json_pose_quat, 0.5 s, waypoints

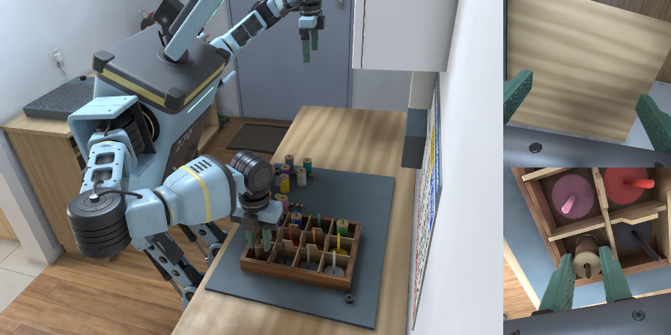R 420 -302 67, 1 0 -100, 100 -5 1, 26. L 401 344 308, 0 0 -100, 0 100 0, 110. Base. Camera 700 -957 751, -33 77 -55, 94 33 -9
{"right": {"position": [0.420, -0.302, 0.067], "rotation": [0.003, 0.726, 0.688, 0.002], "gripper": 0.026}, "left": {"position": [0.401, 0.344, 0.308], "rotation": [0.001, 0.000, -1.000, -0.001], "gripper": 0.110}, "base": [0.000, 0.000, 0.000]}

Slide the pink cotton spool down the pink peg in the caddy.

{"right": {"position": [0.420, -0.302, 0.071], "gripper": 0.041}}
